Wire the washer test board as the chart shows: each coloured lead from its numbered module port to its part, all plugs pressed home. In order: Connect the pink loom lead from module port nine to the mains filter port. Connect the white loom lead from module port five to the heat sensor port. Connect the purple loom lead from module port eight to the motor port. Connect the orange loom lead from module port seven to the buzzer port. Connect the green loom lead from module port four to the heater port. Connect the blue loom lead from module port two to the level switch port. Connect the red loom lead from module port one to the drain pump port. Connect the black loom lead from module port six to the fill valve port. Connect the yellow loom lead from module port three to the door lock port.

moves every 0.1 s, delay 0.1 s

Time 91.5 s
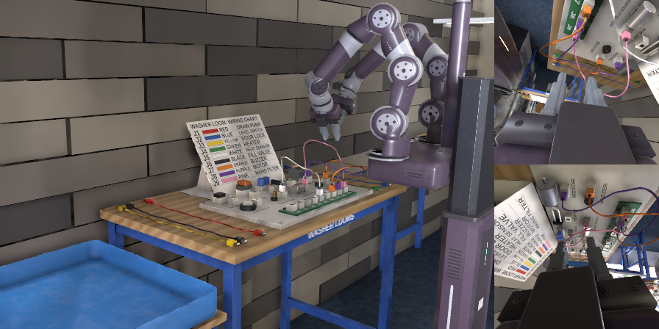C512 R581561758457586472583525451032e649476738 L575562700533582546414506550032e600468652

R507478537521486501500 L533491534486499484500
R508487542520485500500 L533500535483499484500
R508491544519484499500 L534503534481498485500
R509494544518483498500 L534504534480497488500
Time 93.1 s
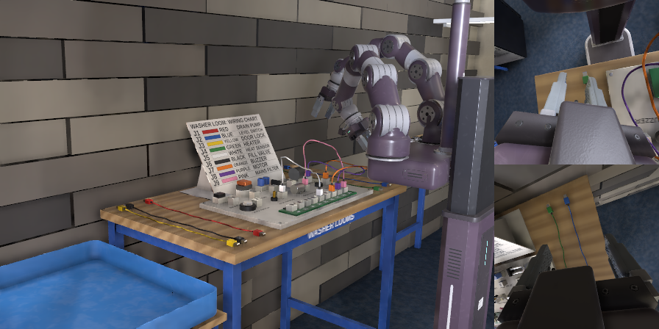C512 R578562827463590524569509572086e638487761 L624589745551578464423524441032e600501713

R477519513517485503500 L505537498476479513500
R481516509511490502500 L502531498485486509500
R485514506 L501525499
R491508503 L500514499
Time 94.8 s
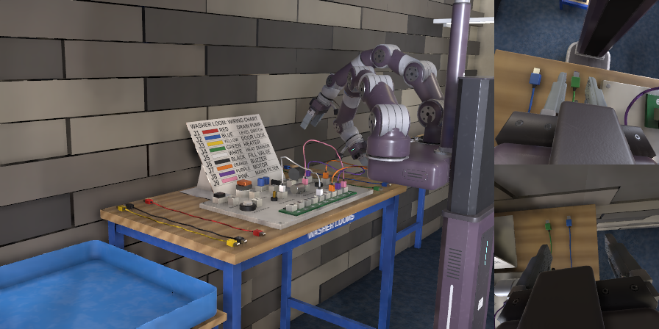C512 R569571832457584532557498582086e633494764 L625606745551573455436499423034e601516721

L501518493494496490500
L500517495
L500514497499499499500
L500510498
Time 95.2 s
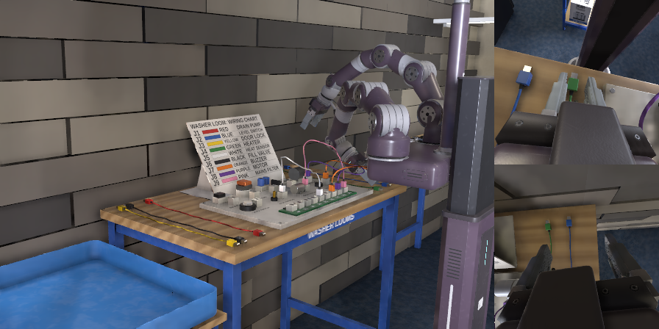C512 R568571832457585532557498582086e633494764 L626615743563562452440500420030e596529724

L500507499
L500504499
L500503499
hold
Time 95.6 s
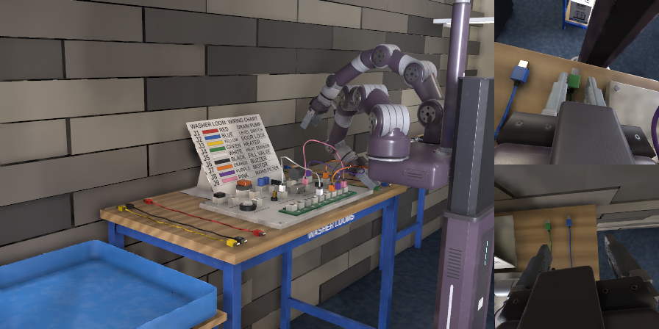C512 R568571832457584532557498582086e633494764 L626618742563562452440499420030e596531725

L500500499500500500470
hold
hold
hold
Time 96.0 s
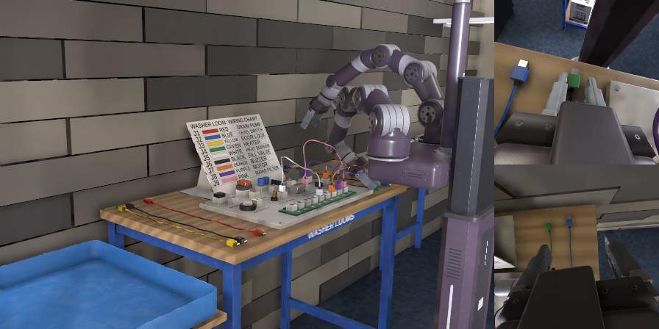C512 R568571832457584532557498582086e633494764 L626618743563561452440500420030e596532725

hold
hold
hold
hold
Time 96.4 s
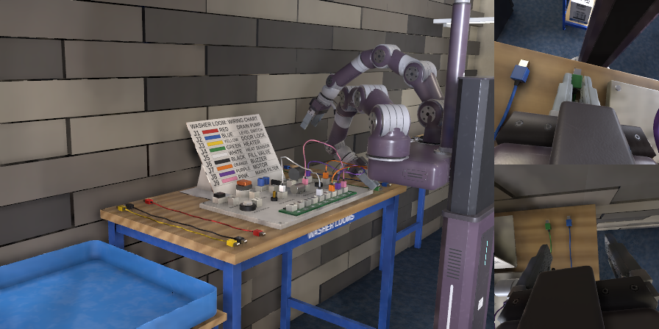C512 R568571832457584532557498582086e633494764 L626618743563561452440500420017e596532725

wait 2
R498501498500500500460 L498489498
R496504498500500500460 L495476499501500501500
R495506497501500500460 L492463501502498502500
R494507497 L489455502502497504500
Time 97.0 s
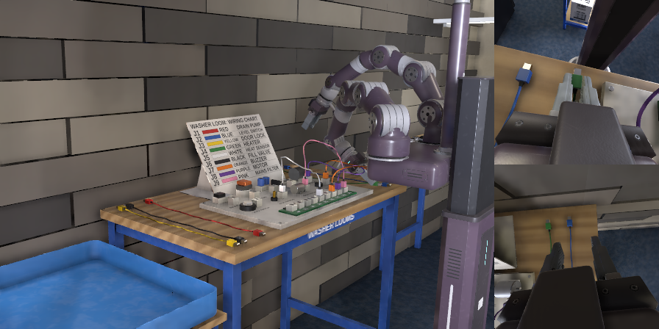C512 R567573832457585532557498582033e633495765 L624611743563563453440500420017e596527724

R490510497501502502500 L488451502503496505500
R487513497501504503500 L487452502503496506500
R483516497502505503500 L482455501503496506500
R479521496503505503500 L476458499503496505500
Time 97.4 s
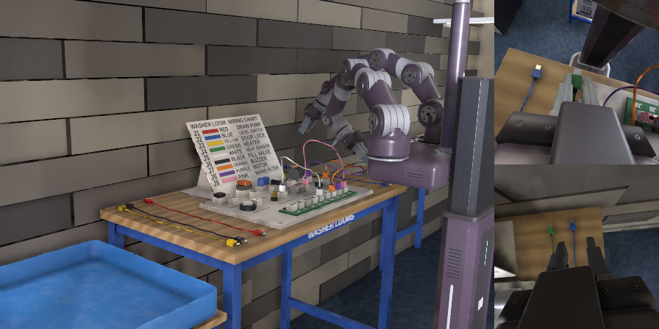C512 R561579831456583535561499579032e628499765 L617589745560571462447500415017e594504714

R477524494503505503500 L470463494502496505500
R476527492502505503500 L466470488502496506500
R476527489502504503500 L463479480503496506500
R476527485502504503500 L463486475503496506500
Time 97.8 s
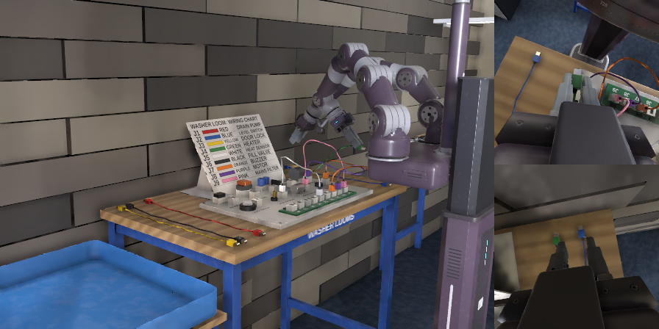C512 R551591829456580541567499574032e620508765 L603576740556577470453500412017e589492704

R474525483503505504500 L468493476503496506500
R474524483503505504500 L475498481502497505500
R479519486502505503500 L486499490501498503500
R485514490502504503500
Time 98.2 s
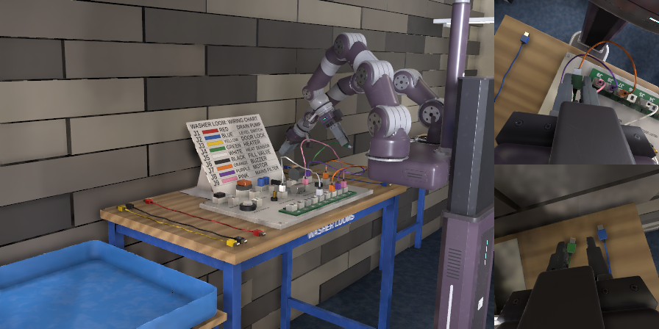C512 R540602823456577547572499569032e613521761 L592574733553582476458501409017e585487697

R493507494 L501499500500500501500
R498501497501501501500
hold
hold
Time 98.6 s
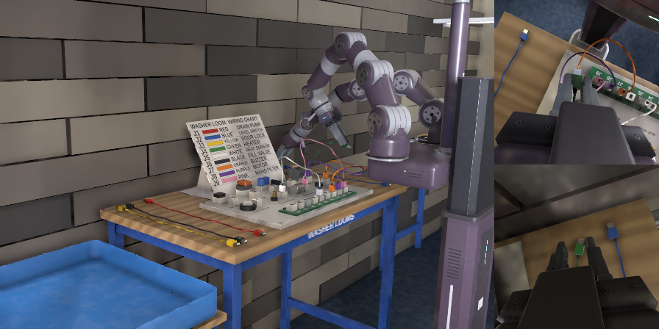C512 R538604821456575549574500567032e612524759 L592574733552582476458500409017e585486697

hold
hold
R501499500
hold
hold
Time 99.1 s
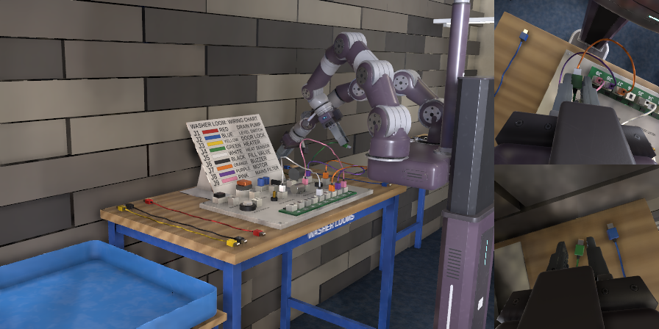C512 R538604822456575549574500568032e612525759 L592574733552582476458500409017e585486697

R501499499
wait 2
R501503499501502502505
R500508499503504503500
R500509499504505503500
R501510499504505503497
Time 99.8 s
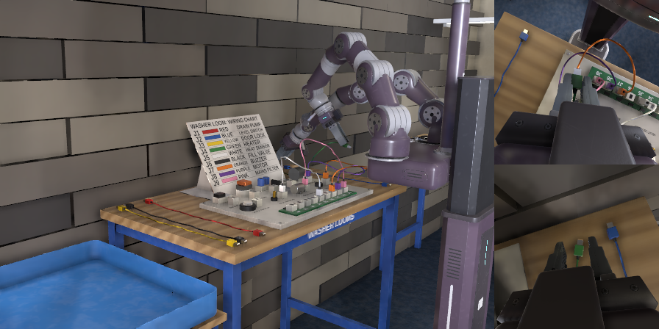C512 R538606822455573552576500565037e613528758 L592574733552582476458500409017e585486697

R500514498506507505500
R500517498507508506500
R501516499505506504500e501529493
R502514500
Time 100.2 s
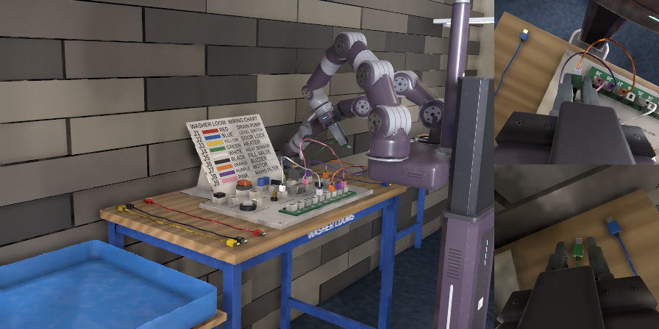C512 R537613822457566561582500557034e615543753 L592574733552582476458500409017e585486697

R501510500
R501506499
R500503498e499502501
R500501498e498499501
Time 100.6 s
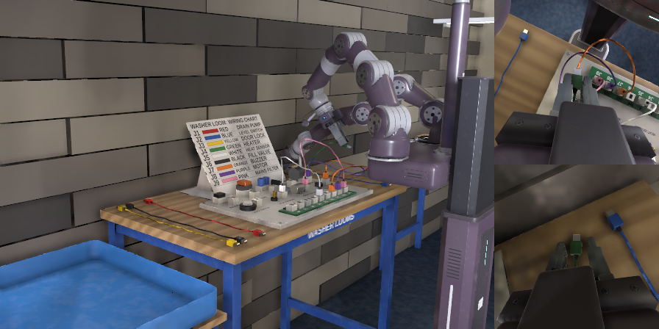C512 R538618822457565563583500555034e615548753 L592574733552582476458500409017e585486697

Re499500501
hold
hold
R501499499500500500466
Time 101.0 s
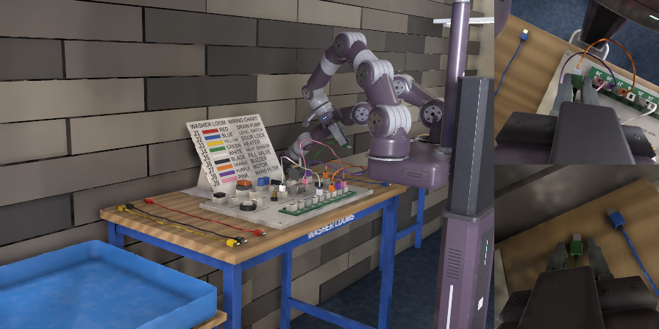C512 R538618821457565563583500556034e614548753 L592574733552582476458500409017e585486697

hold
hold
hold
hold
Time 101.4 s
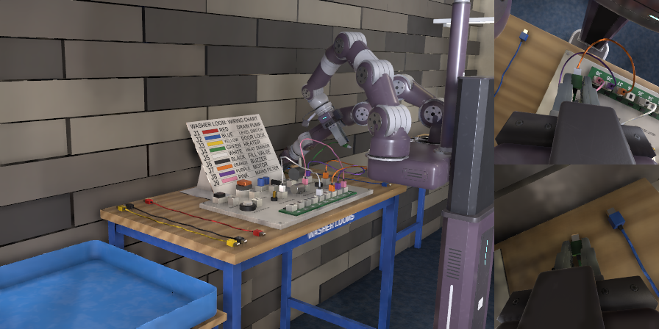C512 R538618821457565563583500556017e614547753 L592574733552582476458500409017e585486697

hold
R503488498e500486500 L499491500e499502501
R505476496e502473499 L498481501e501496495
R507465493e504465496 L497472499e502492491
R508459490499501500500e506459494 L495468495502501500500e502488487
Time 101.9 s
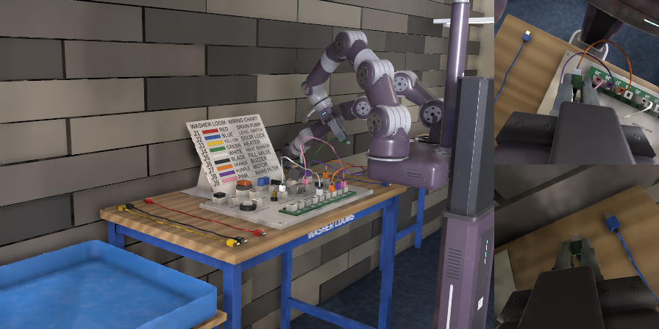C512 R539610820457564563583500556017e616538752 L590567734552582476458500409017e586484694

R510458488492505500500e502476497 L491475488509504502500e504481478
R511459487485509500500e498443502 L487483481517508504500e502489486
R512460482482510501500 L484490476521510504500
R515457479481511500500 L481495473523509505500
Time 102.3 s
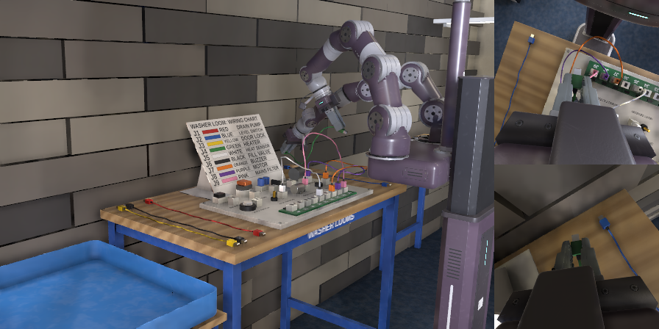C512 R543593815462574556588511546017e617516751 L585559727548587490449518416017e588476681

R515459476480511500500 L482496471523509505500
R514463474480511500500 L484497472522510505500
R513464473481511500500 L485497473522510506500
R512466473481511500500 L485497474522510506500
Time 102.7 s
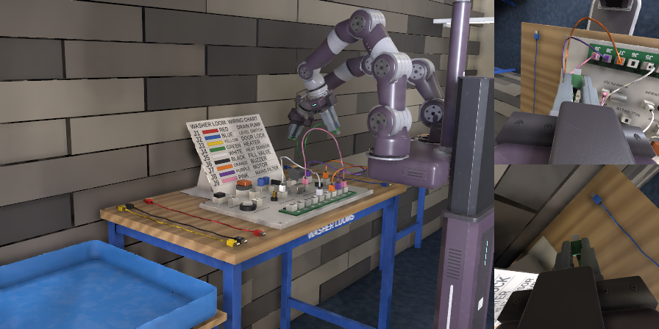C512 R548578805468585541594521528017e620501749 L578558717543590513438539433017e591471668

R511469470480511500500 L485497473521510505500
R509472467480511501500 L484497472521510504500
R504474462482510503500 L484497471519511505500
R500477456483510505500 L485498469517514507500
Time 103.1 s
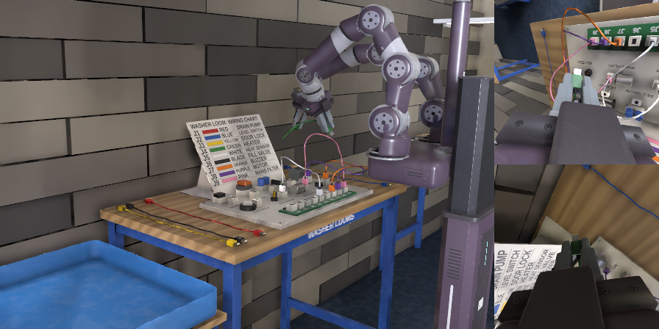C512 R552565792471593521596528505017e625491747 L570557705541584536426553459017e595469656

R497481453484511506500 L485499468514517509500
R496486453483511506500 L485500468511519510500
R495490453482511506500 L484502469510519511500
R494493454482512505500 L485505471510519511500
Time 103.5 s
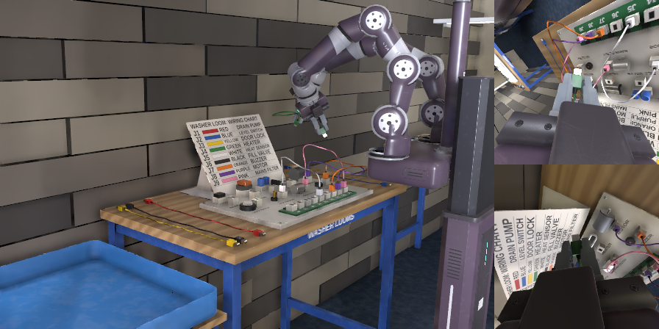C512 R550559772465594504592535482017e629485741 L563557691540581544413548491017e594470652

R493496453481511503500 L487510472510520511500
R492499453480510502500 L489516473510520511500
R492505453479510500500 L491523479510520511500
R495513455479509499500 L493527486510519511500
